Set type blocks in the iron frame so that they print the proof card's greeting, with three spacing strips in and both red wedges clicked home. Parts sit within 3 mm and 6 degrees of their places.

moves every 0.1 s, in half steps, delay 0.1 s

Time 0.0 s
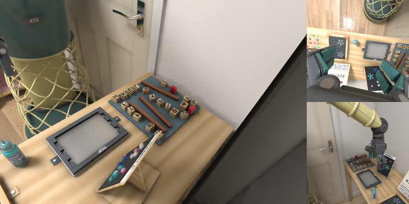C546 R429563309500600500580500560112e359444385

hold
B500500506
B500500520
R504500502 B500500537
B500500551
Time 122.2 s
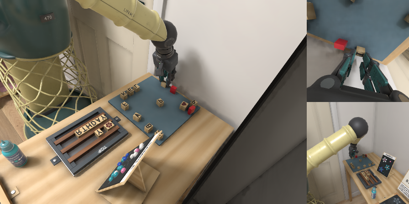C546 R531627404520594527419500559023e429509339

Re495530476
Re493540468
Re491544466
Re491548466
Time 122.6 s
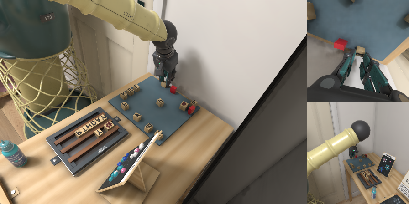C546 R531627404520594527419500559023e428514334

R500500502e493550470
R500488500e493528480
R500476502e492502492
R498462502
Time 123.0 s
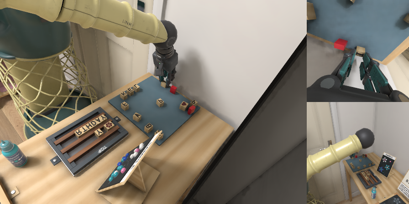C546 R531626404520594527419500559023e427523328

R496456502
R498460498500502502500
R496474496502506502500
R488486488502516502500
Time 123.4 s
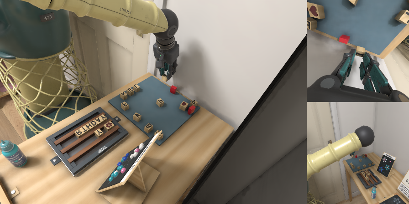C546 R530617404520594527420500560023e424518328

R477490477502528500500e470466493
R459492463502544502500e456444495
R443496448502562504500e446422502
R436498440504574504500e444404516
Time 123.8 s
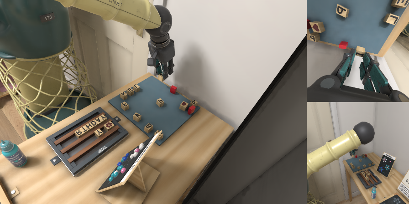C546 R525615399525594524434498575023e418511327

R432498436504580502500e447394534
R430498434504582502500e455392551
R430498436504582502500e464394567
R430498434504580502500
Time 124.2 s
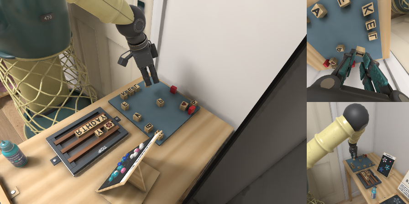C546 R511615385534593510486494599023e406489333

R432496436504580502500
R434496438504580502500e493414602
R432498438502582500500e501426606
R428500432502586498500
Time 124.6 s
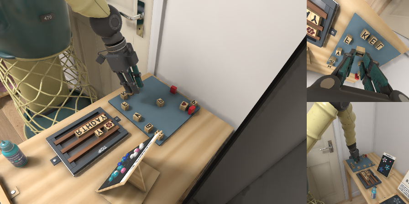C546 R496614371535594493544490589023e401469352

R424500428502590498500
R418502424502596498500e517464597
R414504418502602496500e518476577
R418502418500602496500e516488554
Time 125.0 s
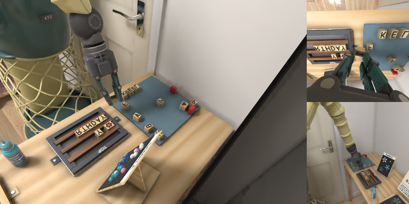C546 R479614355526593475590486542023e403457374

R422500422498596496500e513496530
R430500430496588496500e510500512
R438500436498578498500e508504500
R449506449498564500500e514508496
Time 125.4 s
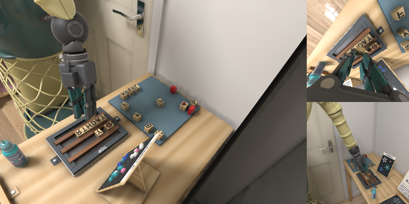C546 R462614338508592463594481473023e405455381

R459512459498552500500e518512495
R473518471498536500500e524516497
R483520481498524500500e522516497
R490514490498514500500e518510501
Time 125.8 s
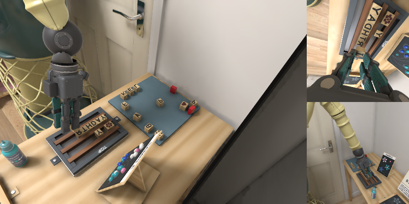C546 R452617328493592462575480437023e409458380

R496506498e510506500
R498502502500502500500
hold
hold
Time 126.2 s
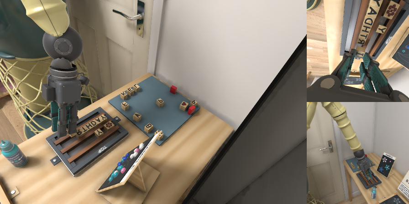C546 R451618327491592462572479434023e410459380

R502500500
hold
hold
R502512500
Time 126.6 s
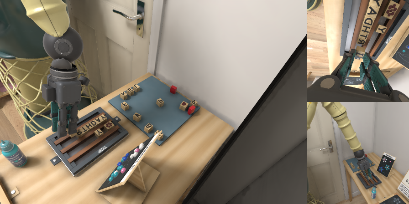C546 R451618327491592462572479434023e410459380

R502522500e534516517
R502522500e535516525
R500512500e525510519
R496506502502500502500e506506496
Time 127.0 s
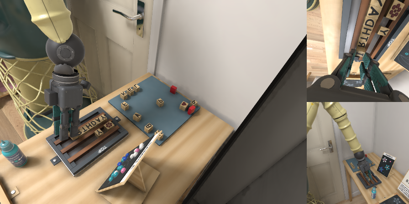C546 R452622327491592462572479434023e415461382

R496506502506500506500
R502510498512500512500
R506512494517500519500
R508518494517500519500
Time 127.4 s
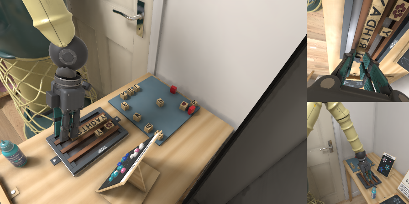C546 R452623327485593467573488433023e413462376

R506520496514500514500
R506510500508500508500
R504504502
R502502502
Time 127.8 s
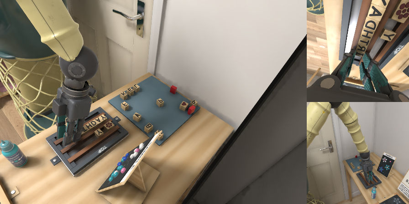C546 R453626326477594475573500432023e411468362

hold
hold
R502500500500500500514
R502500500500500500507
hold
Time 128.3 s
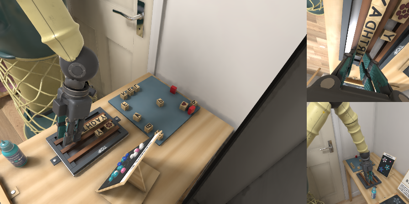C546 R453627326477594475573500432023e411468362

hold
hold
hold
R498486502e486492496
R500474504e476486497
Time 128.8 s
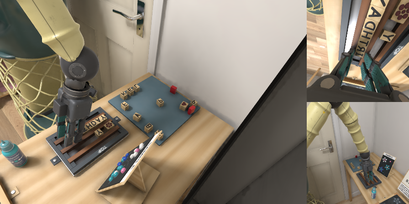C546 R454626326477594475573500432030e411468362

R508468504502494498500
R520472507506482494503
R548482515514460490500
R573492524524438487500e440520414
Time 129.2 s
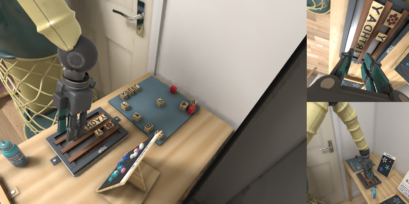C546 R459620328484596477583500444033e402465358

R591500529532424487500e434554376
R599508529536416489500e442586358
R603506529538416493500e462612363
R605500527538416499500e491626382
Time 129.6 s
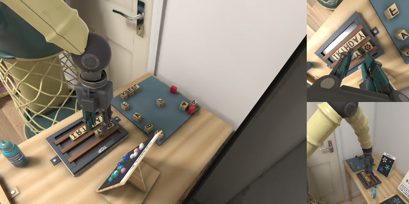C546 R477620334498600494600501493033e393475338

R605500527536418505500e529630413
R605506529534420511500e569626450
R601510531532426513500e595614483
R587512529526438513500e598594507
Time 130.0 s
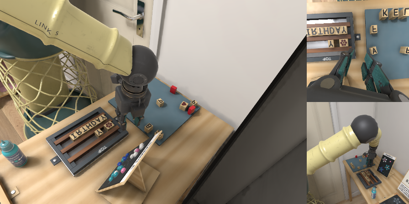C546 R499620340488598517586501551033e399502320

R563512522518452511500e582570518
R534510515510472508500e552542515
R516506506504488504500
R506502504
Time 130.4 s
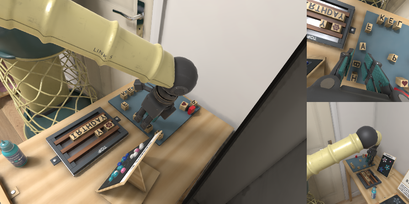C546 R511623343474594523567500575033e416517323

R502500504500498500500
hold
R500500500
hold
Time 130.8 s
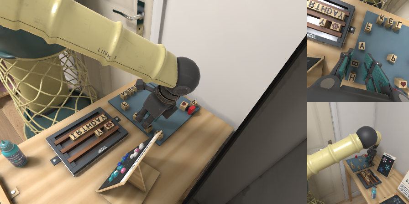C546 R511623344474594523566500575033e417518323

R498500498
hold
hold
R498504500
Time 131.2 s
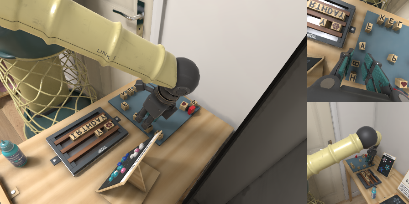C546 R511623343474594523566500575033e417518323

R498508500
R498514500
R500518500
R500516500
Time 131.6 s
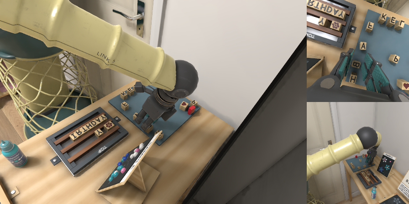C546 R510625343474594523566500575033e417518323

R500508500
R500502500
R500500500500500500483
hold
